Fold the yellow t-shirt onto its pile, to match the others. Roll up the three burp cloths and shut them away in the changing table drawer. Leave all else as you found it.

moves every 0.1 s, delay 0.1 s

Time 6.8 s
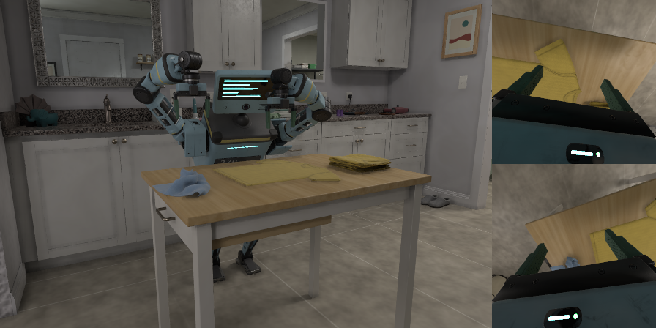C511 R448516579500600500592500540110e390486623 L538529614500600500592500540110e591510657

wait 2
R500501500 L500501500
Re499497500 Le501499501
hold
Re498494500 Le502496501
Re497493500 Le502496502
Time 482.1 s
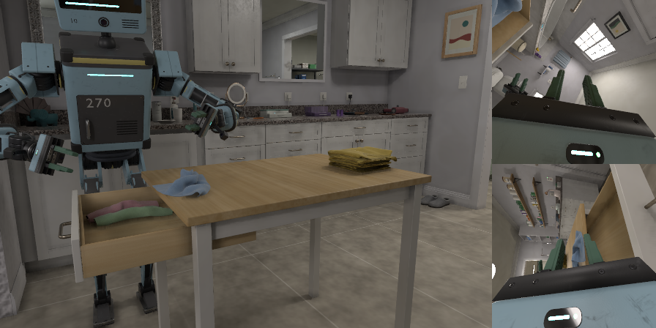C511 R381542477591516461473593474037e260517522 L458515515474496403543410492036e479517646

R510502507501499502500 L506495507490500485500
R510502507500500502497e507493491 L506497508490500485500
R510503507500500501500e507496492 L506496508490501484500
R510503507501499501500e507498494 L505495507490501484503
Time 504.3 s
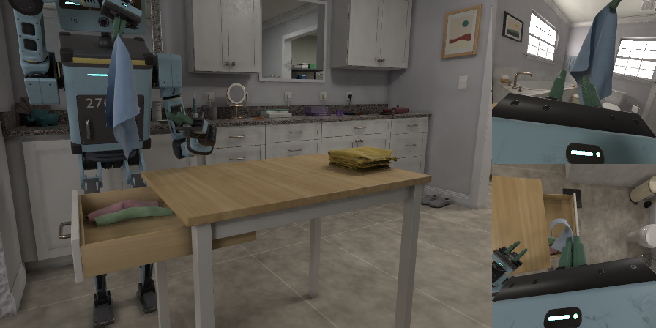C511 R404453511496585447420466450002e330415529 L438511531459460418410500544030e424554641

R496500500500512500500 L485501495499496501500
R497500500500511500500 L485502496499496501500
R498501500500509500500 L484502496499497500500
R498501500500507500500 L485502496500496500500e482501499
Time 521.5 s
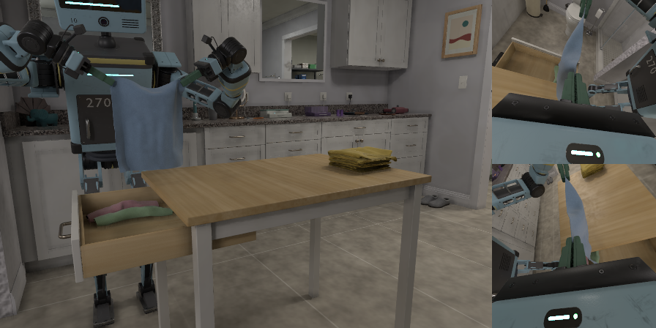C511 R401486505570552550547520414002e290475498 L448486531420552469453480586002e480502610

R497502500509500505500 L499502501509500504500
R498502500509500505500 L499501501509500505500
R498501501509499505500 L499501501509500505500
R498502501510500505500 L498502501510500505500
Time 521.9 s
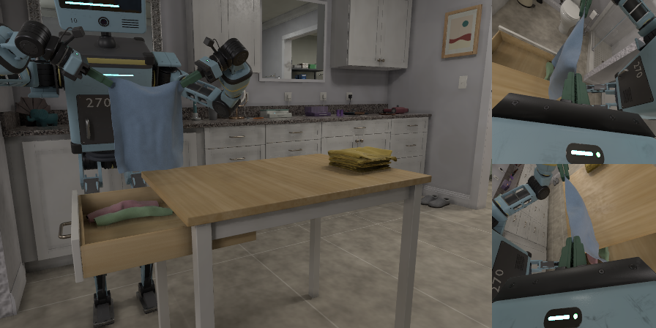C511 R400486506565550557545535418002e292476498 L448486531417550476455465582002e479501608

R498502501510500505500 L497502501511500505500
R497502501511500506500 L497502501511500506500e502494498
R497502500512500506500 L498502501511500506500e502494499
R497502500512500506500 L499502501512500506500e500498496
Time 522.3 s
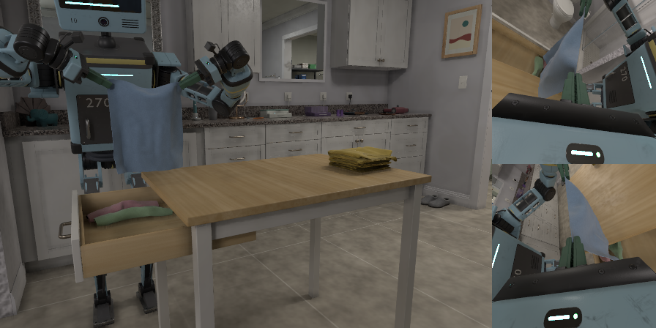C511 R398487506561545565541552425002e294477498 L446487532412546484459448575002e480500607

R497503501512500507500e504501500 L497502500512500507500e497500494
R496503501513500507500 L497502500513500507500
R496501501513500507500 L497502501513500507500
R496504500514500508500 L497504501514500507500
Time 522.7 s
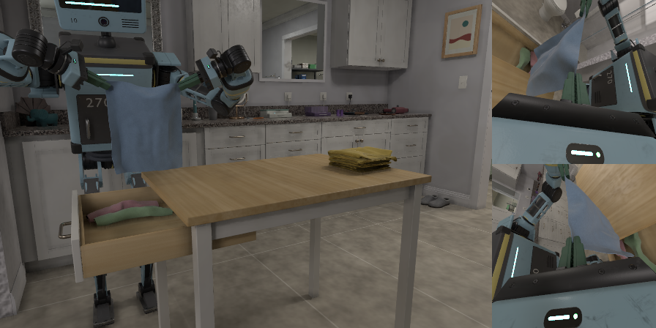C511 R397488506557538573534569437002e296479498 L445488532408538492466430563002e478500604

R497502500514500507500 L496503501515500508500
R497503501515500507500 L496503501515500508500
R496503501514500507500 L497503501514500507500
R498502500509500505500 L498501501508500505500
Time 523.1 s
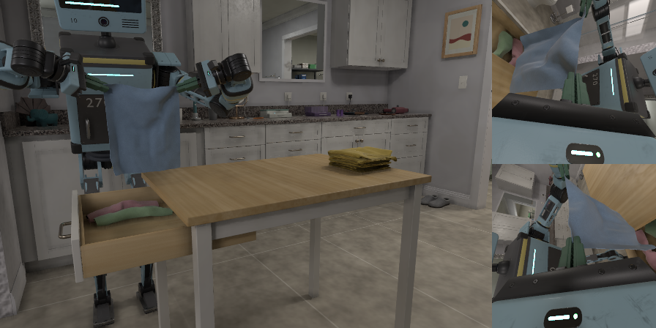C511 R395490506553528580525585453002e298482498 L444490532404528499475415546002e477501602

hold
hold
hold
hold
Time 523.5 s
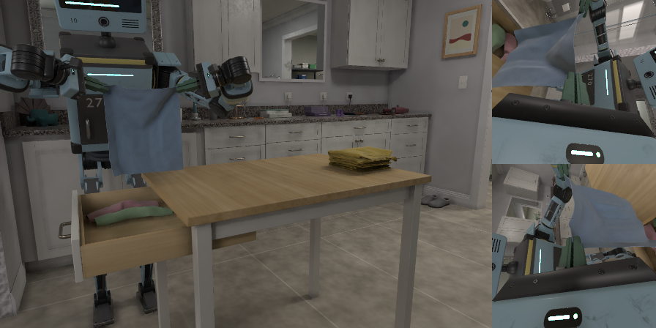C511 R395490506553527581524586456002e299482498 L443490532403526500476414544002e477502602

hold
hold
hold
L500500500501500500500
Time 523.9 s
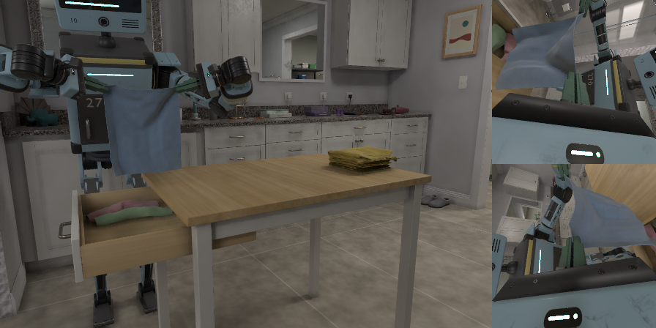C511 R395490506553527581524586456002e299482498 L443490532404526500476414544002e477502602

hold
hold
hold
hold
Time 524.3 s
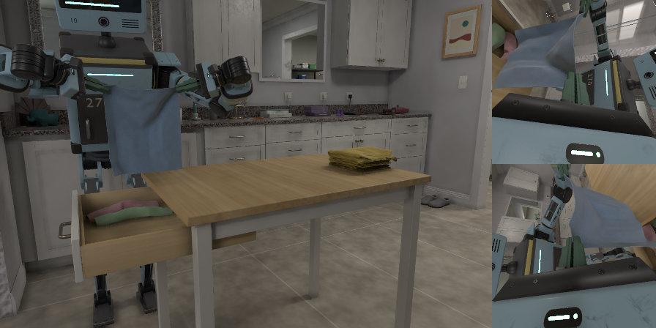C511 R395490506553527581524586456002e299482498 L443490532404526500476413544002e477502602

hold
hold
hold
hold
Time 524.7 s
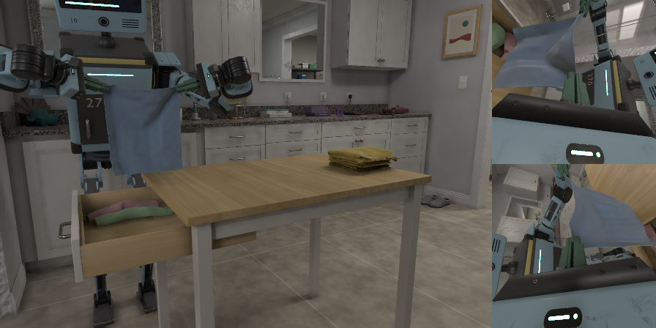C511 R395490506553527581524586456002e299482498 L443490532404526500476413544002e477502602

hold
hold
hold
hold
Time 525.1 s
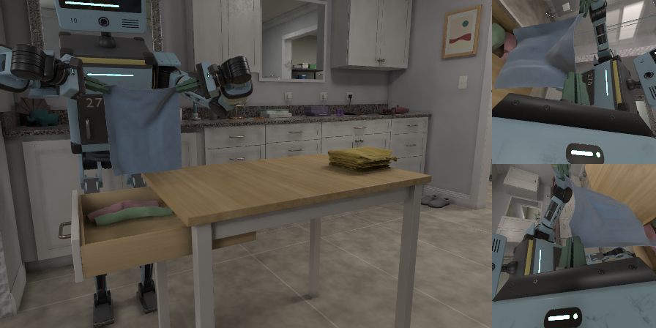C511 R395490506553527581524586456002e299482498 L443490532404526500476413544002e477502602

hold
hold
R498501501505500503500 L499501500505500502500
R497502501510500505500 L499502501510500505500
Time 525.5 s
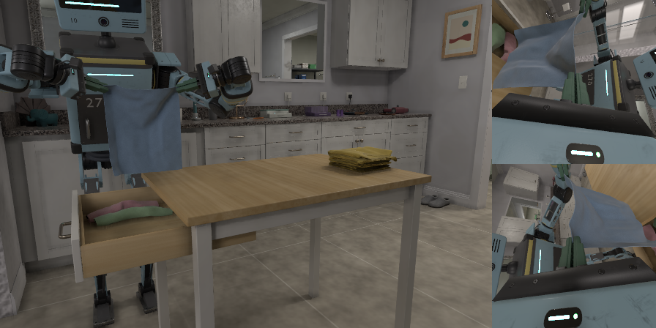C511 R395490507552526581523588458002e299482498 L443490532403525501477412541002e476502602

R497503501513500506500 L498503502512500507500
R497503501513500507500 L498503502512500507500
R497503501513500507500 L498503501513500507500
R496503501513499507500 L497503501514500507500
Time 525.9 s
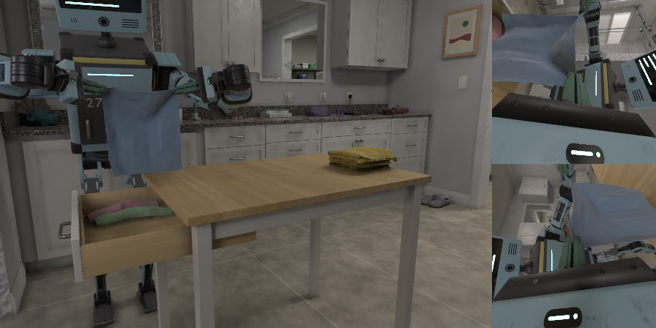C511 R394491507551515585513596476002e299486499 L442491533401514504487404524002e475504602

R497503502513499507500 L497503501514500507500
R497503502514500507500 L497503501514500507500
R496504501515500508500e497506501 L497503501514500508500
R496503500515500508500 L496503501514500508500
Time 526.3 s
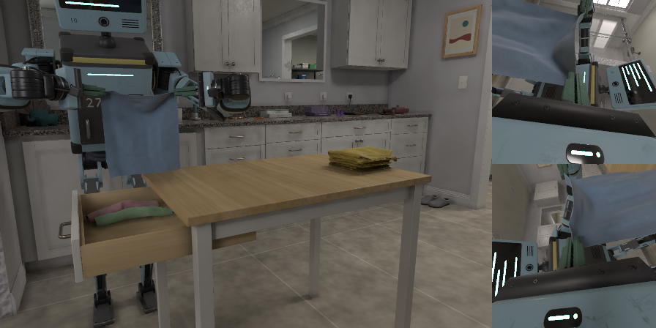C511 R392493508549502587502600497002e299489499 L441492534400502506498400503002e474507603

R497502501514500508500 L497504501514500508500
R497503502514500508500 L497503501514500508500
R497504502515500507500 L497504501515500508500
R496503501515500507500 L497503501515500508500
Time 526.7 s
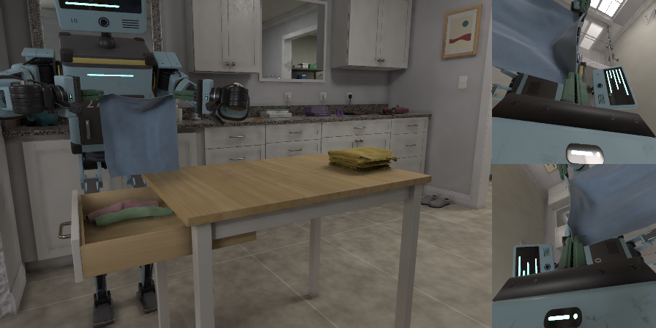C511 R391494508550489586490598519002e298493500 L440494534401488505511402481002e473511605

R496503501515500508500 L496503501515500508500
R496503501516500508500 L496503502515500508500
R496504501516500508500 L497503502515500508500
R497503501515500508500 L497503501516500508500
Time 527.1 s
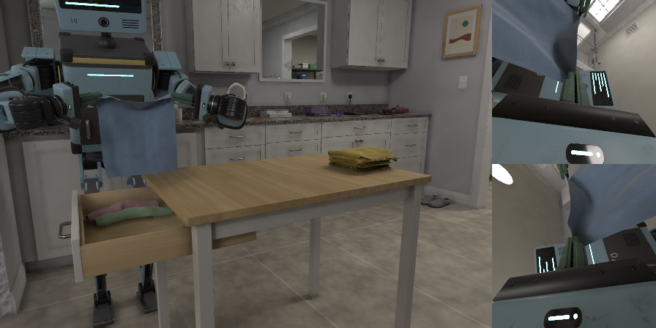C511 R389495508552475582478589541002e294497502 L438495535403475501522411460002e472516609

R497503501515500508500 L497503501516500508500
R496503501516500508500 L496503502515500509500
R496503502516500508500e488504503 L496503502515500509500
R496503502515500508500 L497503502515500508500
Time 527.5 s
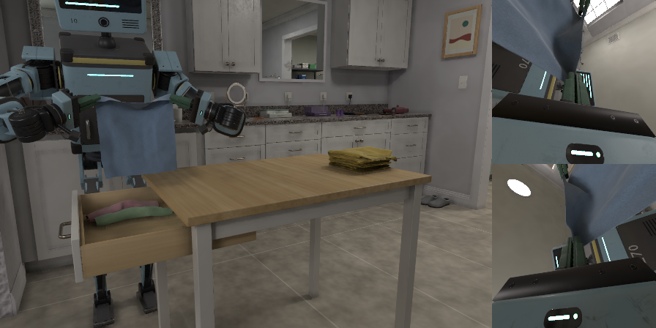C511 R387497509556464575468573560002e290500503 L436497535407463494533427440002e472520614

R496503501515500508500 L497503502515500508500
R496503502515500508500 L496503502515500508500
R496502502515500508500 L496502502515500508500
R496503502515500508500 L496502502516500508500
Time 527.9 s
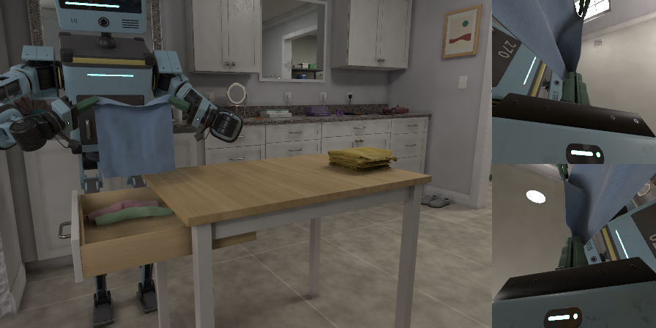C511 R386498510561455565459553574002e284502505 L435498536412455484541447426002e472523621

R496502502515500508500 L496503503516500508500
R496502503516500509500 L496503503515500508500
R496502503516500508500 L496502503515500508500
R495503503516500508500 L496502503516500509500
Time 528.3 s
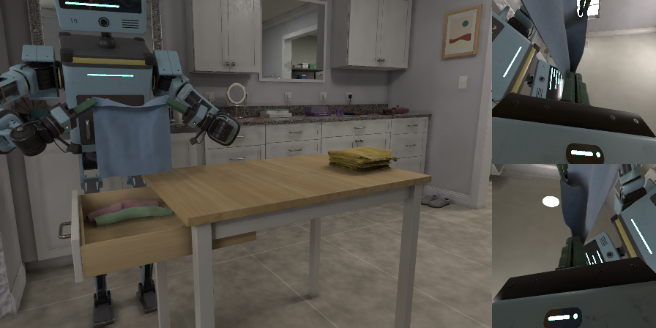C511 R384499511567449554454529584002e278504507 L433499537418449473546471416002e472525629

R495503503515500508500 L496503503516500509500
R495503503515500508500 L496503503516500508500
R496503503516500509500e485497504 L495503503515500508500
R495503503516500509500 L495502503515500508500
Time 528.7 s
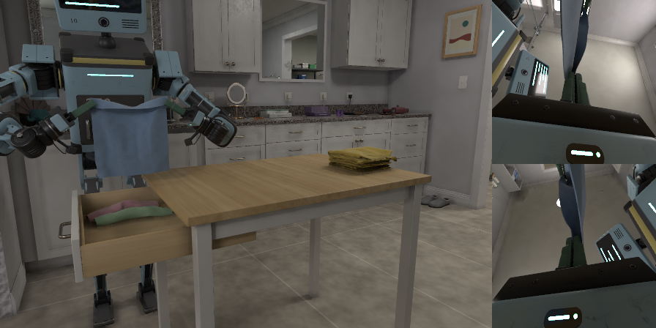C511 R382500512574447542452502588002e271504509 L431500538425447460548498412002e473525637

R495502503516500508500 L496502503516500508500
R495502504516500508500 L496502504516500508500
R495502504516500508500 L495503504516500509500
R495502503514500508500 L495503503515500508500
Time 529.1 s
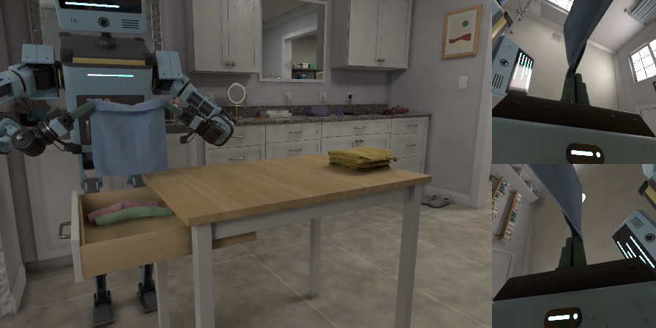C511 R380501514581448529454475585002e264503512 L429501540432449448546525415002e474523645

R497501502508500505500 L497501502509500505500
R499500500503500502500
hold
hold
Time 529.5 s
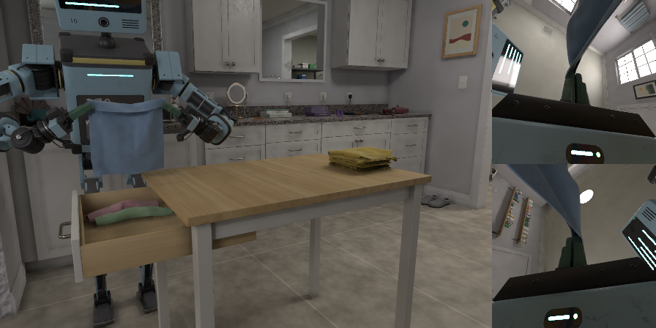C511 R379501514583450525455466583002e262503513 L428501540434450444545534417002e475523648

hold
hold
hold
hold
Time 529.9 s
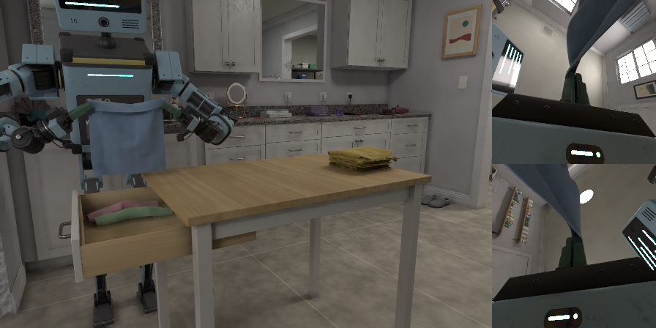C511 R379501514583450525455466583002e262503513 L428501540434450444545534417002e475523648

Le505493499
Le509487497
Le511484497
Le511484496
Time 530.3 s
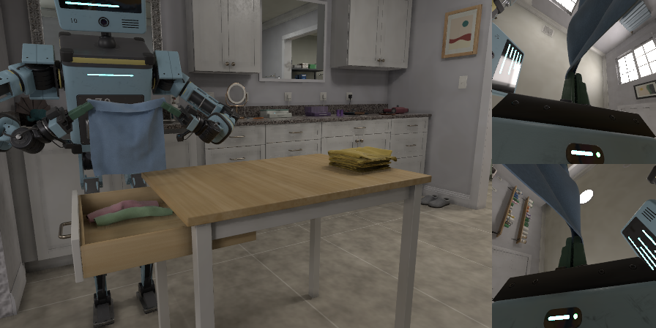C511 R379501514583450525455467583002e262502513 L428501540434450444545534417002e478518647

Le511485496
Le510484495
R500500500 Le509484495
Le508485495
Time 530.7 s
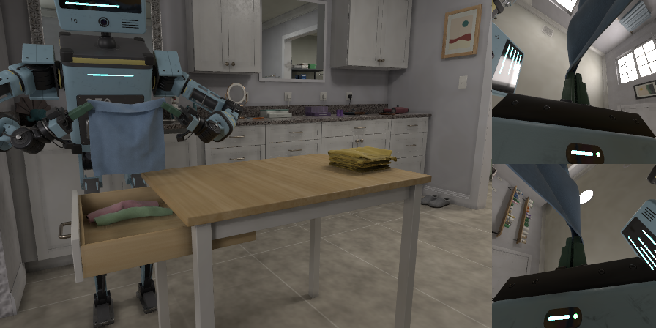C511 R379501514583450525455467583002e262502513 L428501540434450444545534417002e482511645

R499501501503500501500 L499501501503500501500
R498500502506500503500 L498500502506500503500
R497501502508500505500 L497501503509500504500
R497501502510500505500 L497501503510500505500
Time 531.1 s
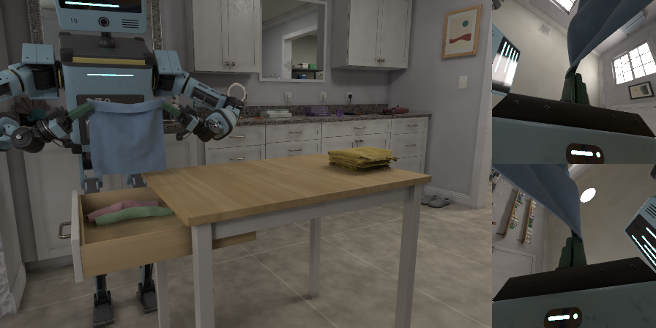C511 R378501515585452521457459580002e260502514 L427501541436452440544542420002e484509646

R497501503511500505500 L498502502510500505500
R498501502511500506500 L498502502511500506500
R499501501511500506500 L499501502511500506500
R499502502512500506500 L499501502512500507500
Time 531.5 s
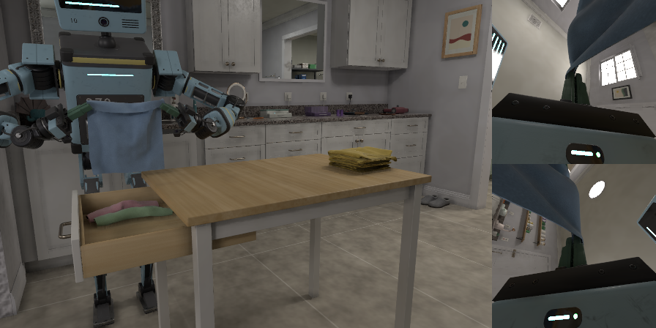C511 R377502516589457514461442572002e256501515 L426502542440457432539558429002e484507650

R499502502513500507500 L499501502513500507500
R499501502514500507500 L499501502514500507500
R499500501514500508500e492492502 L499501501514500507500
R499500501515500508500e492491502 L500501501515500508500
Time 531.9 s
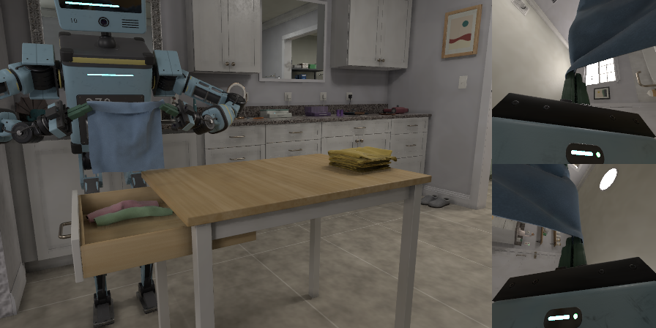C511 R377502516594465505469425558002e252499517 L426502543445465424532576443002e485504654

R500500501515500508500 L500501501515500508500
R500501500515500508500 L500501501516500508500
R499502501516500509500 L500501501516500509500
R499501501516500509500 L500501502516500509500
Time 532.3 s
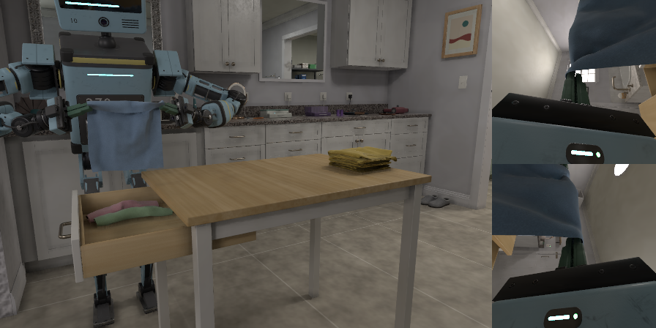C511 R377503517597477499479410538002e249496519 L426503543449477417520590462002e486500658

R499501501516500509500 L499501501516500508500
R500501501517500508500 L500501501516500508500
R500502500516500508500 L500501501516500509500
R500502500516500508500 L501502500516500508500
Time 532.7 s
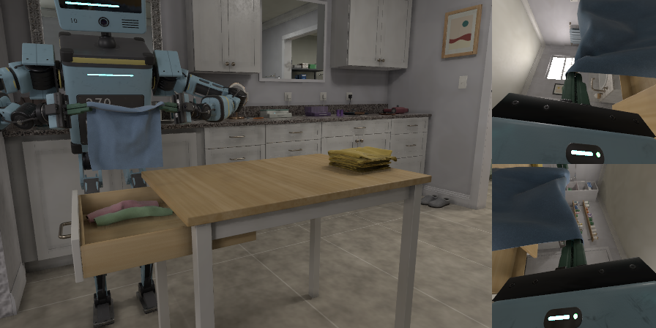C511 R377503517599491495492401515002e246494520 L426503544451491413508599486002e486497660

R501501500516500509500 L501502500516500508500
R502502500516500509500 L501501500516500508500e496507504
R503502499516500508500 L502502500516500508500e495511503
R504502499516500508500 L505503499516500509500e498506501
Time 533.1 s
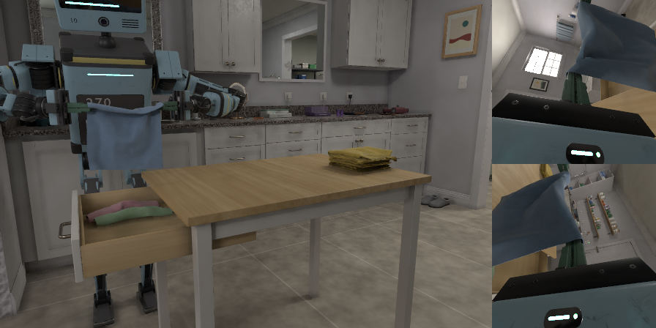C511 R378504517600507495506401488002e247487517 L427504544451508413493599513002e485500662

R505503498516500509500 L506503498516500509500
R507503498516500509500 L508502498515500508500
R508504497516500509500e516469486 L509503497515500508500
R510504497516500509500e518467486 L510504497516500508500
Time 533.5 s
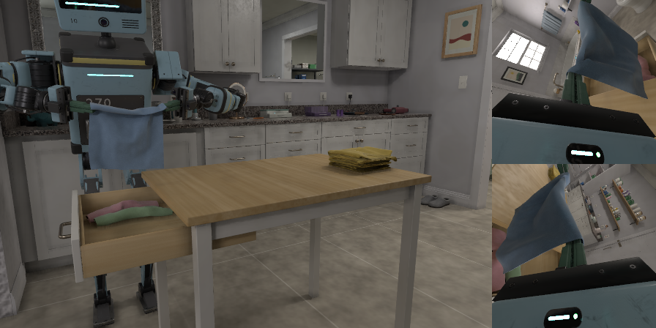C511 R380505516598519498518407468002e252476511 L430505543449520416482593533002e486498661

R510503497516500509500e520467488 L511504497516500508500
R511503497516500509500e521467489 L512503497516500508500
R512504497516500509500e523468489 L512504497516500509500
R512504497516500508500e524471491 L512503497516500508500e503501495
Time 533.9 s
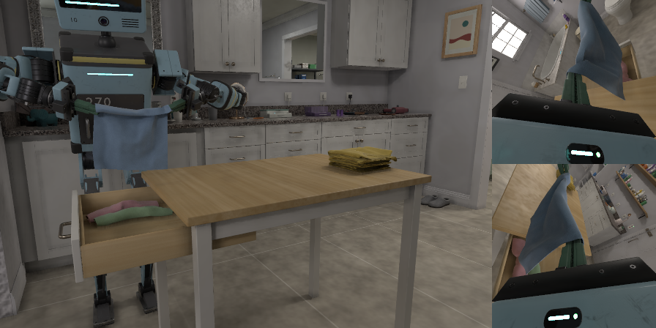C511 R385507515595532504529421447002e261462507 L435507541446532423471579554002e487497658

R512504497516501509500e524475493 L512504498516500508500e502502489
R513502497515501509500 L513503497516500508500
R513504498515500509500 L513505498516500508500
R512503498515500508500 L513503498515500508500
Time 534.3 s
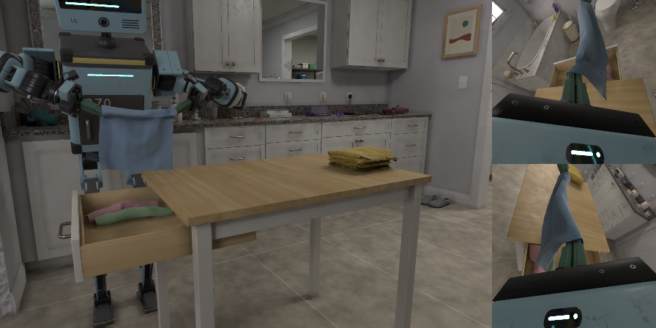C511 R391508514590543513539440430002e272452504 L440509541441543432462559571002e488497653

R512504498515500508500 L511503498515500508500
R512504499515500508500 L510503499515500508500
R511503499515500508500 L511503499515500508500
R511503500515500508500 L511504499515500508500
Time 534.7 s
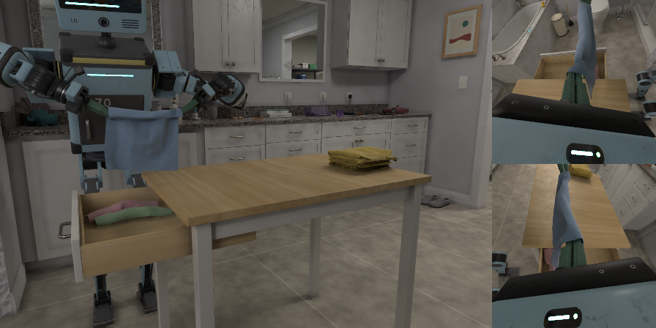C511 R396510513584550523545463419002e280449502 L445510540435549442456537582002e488498647

R511503500515500507500 L511504500515500507500
R511504500515500507500 L512504500515500507500
R511503500515500508500 L512503500515500508500
R512503500515500508500 L512504500515500508500
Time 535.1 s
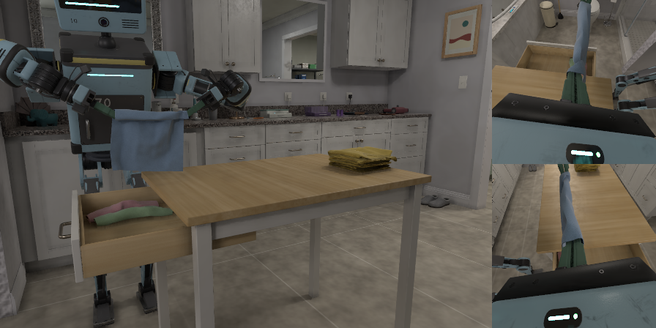C511 R401512513578553535548488413002e288451501 L450512540428552454453512587002e488498641

R513504501515500508500 L512504501515500507500
R512504501514500507500 L512503501514500507500
R512504501514500507500 L512503502514500507500
R512504501514500507500 L512504502514500508500
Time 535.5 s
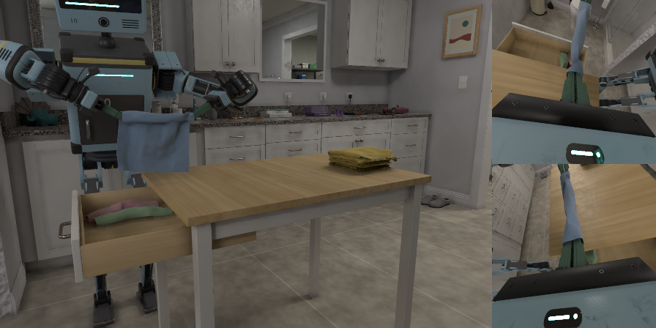C511 R406513514571553547548513413002e296457499 L456513541422553466453487587002e488498635

R513504501514500507500 L513504501514500507500
R514503501514501508500 L513504501515500507500
R514503502514500507500 L513504501514500507500
R513503503514500507500 L513504502514500507500
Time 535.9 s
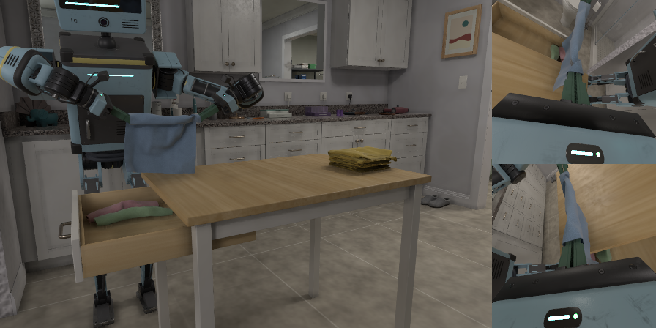C511 R413515515564549559544539419002e304464498 L462515542416549478456461581002e487498628

R510503502511500506500 L510503501511500506500
R505501500
L501500501501500500500
hold
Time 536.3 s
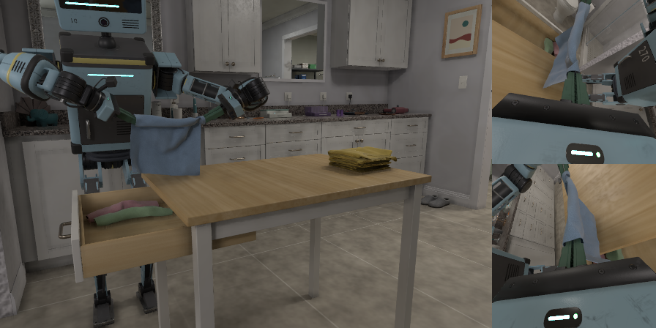C511 R415516515563547562543546422002e309467498 L464516542414547482458453578002e487498625

R500500500 L500500500
hold
hold
hold
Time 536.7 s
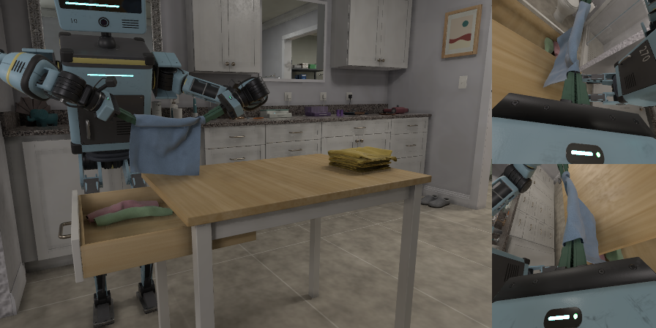C511 R415516515563547562543546422002e309467498 L464516542414547481458453578002e487498625

hold
hold
hold
hold
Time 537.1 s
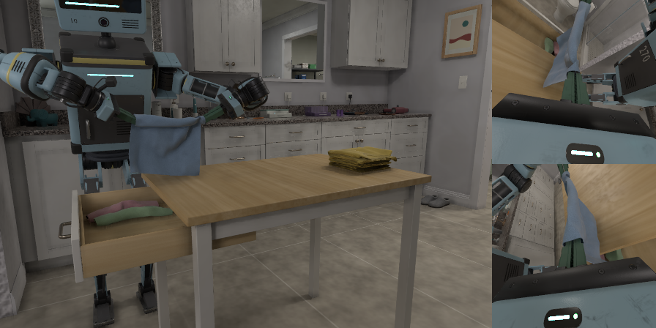C511 R415516515563547562543546422002e309467498 L464516542414547481458453578002e487498625

hold
hold
hold
hold
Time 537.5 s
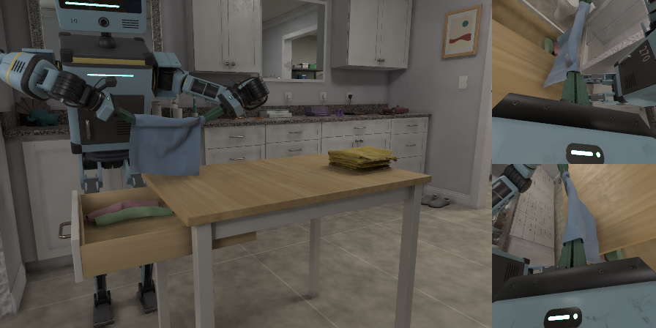C511 R415516515563547562543546422002e309467498 L464516542414547481458453578002e487498625

hold
hold
hold
hold
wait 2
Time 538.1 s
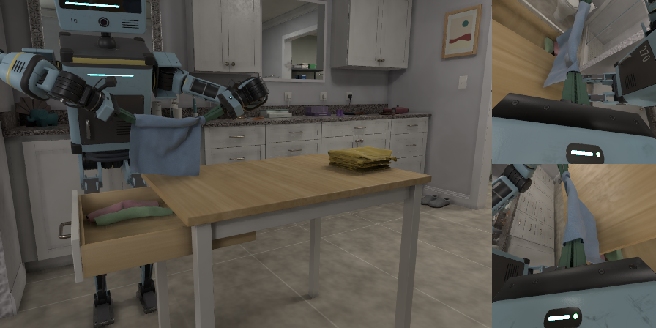C511 R415516515563547562543546422002e309467498 L464516542414547481458453578002e487498625

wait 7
R506497500e504506500 L506497499
R513494499e509510501 L512494499
R515494499e511510501 L515494499
R515495500e511508502 L515495499e501493494
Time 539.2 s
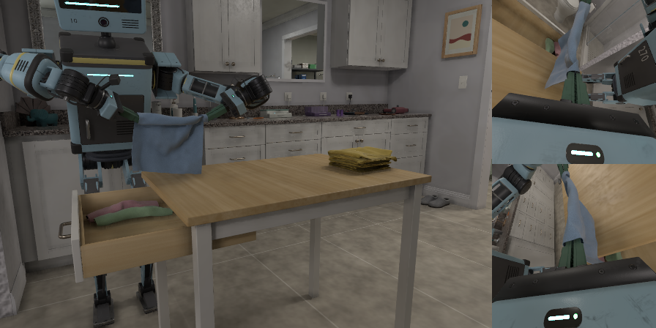C511 R419513515563547562543546422002e312470499 L468514542414547481458454578002e487497623

R513496500e511507502 L513496499500500500500e500493493
R513495499e511505503 L513495498e499493493
R513498498e512505502 L513498498
R513499498499500499500e512505502 L512499498499500500500
